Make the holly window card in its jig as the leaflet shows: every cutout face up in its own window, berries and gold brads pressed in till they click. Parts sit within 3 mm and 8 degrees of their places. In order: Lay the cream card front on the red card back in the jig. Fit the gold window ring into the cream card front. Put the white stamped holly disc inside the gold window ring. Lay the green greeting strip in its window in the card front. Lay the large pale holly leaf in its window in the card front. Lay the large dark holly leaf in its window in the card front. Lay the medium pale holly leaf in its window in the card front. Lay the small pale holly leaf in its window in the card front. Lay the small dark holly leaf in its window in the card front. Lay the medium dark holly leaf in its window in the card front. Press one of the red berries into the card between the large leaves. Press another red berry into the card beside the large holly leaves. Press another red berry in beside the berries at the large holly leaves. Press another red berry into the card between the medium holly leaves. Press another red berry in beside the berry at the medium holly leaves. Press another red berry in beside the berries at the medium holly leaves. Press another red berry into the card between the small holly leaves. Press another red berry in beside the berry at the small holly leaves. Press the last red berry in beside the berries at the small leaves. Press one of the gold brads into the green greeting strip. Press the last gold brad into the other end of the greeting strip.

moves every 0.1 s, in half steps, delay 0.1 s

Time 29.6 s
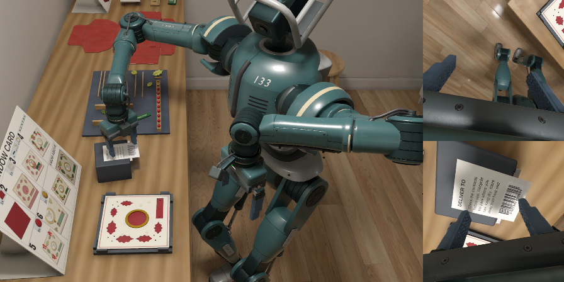C541 R441748529504600504574494567075e447676597 L526697427500600499447501585110e598631408

R460502640506520499500e561494598
R458502639506520499500e565494589
R457500640506518499500
R457500640506518499500
R457502640506520499500
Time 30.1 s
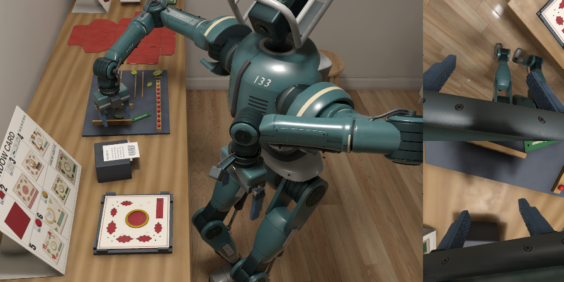C541 R429748567506600507584491553075e464674623 L526697427500600499447501585110e598631408

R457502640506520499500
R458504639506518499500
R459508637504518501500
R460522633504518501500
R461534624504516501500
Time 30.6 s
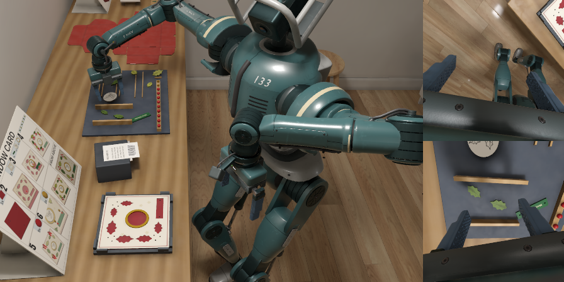C541 R418750605508599510592488537075e476673633 L526697427500600499447501585110e598631408

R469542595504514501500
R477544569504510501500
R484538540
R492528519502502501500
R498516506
